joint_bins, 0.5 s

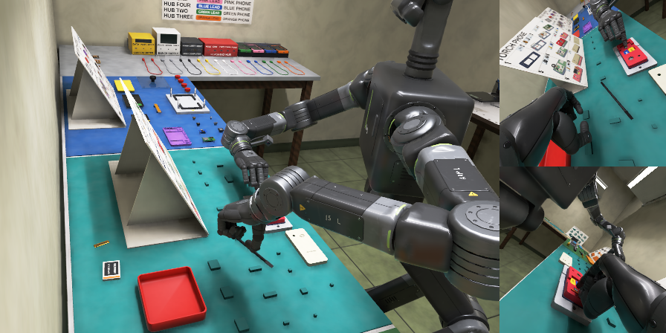R joints 49 31 -65 92 127 -68 -83, 324 25 35, -31 53 -79, -39 69 61, 0, tips 21 44 80, 17 48 125, 6 44 75, -10 40 66, -23 38 60. L joints 52 94 -62 129 90 -42 -10, 344 307 85, 0 0 -100, -72 69 0, 6, tips 18 -32 107, 18 -63 107, 6 -43 74, -10 -40 66, -21 -39 60. Torso joints 277. Base. Camera 306 993 634, 6 -88 -47, -99 -13 12

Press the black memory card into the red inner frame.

127 127 128 124 128 126 125 0 128 128 128 128 128 128 128 128 128 128 128 128 128 128 128 128 128 128 128 128 128 128 17 128 128 128 128 128 128 128 128 128 128 128 128 128 128 128 128 128 128 128
